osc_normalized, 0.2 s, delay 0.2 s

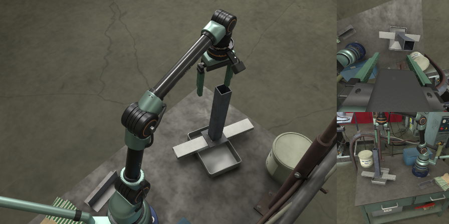R 292 -259 410, 0 0 -100, 40 -92 0, 80. Camera -307 -140 1093, 60 2 -80, 1 -100 -2

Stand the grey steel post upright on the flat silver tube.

done
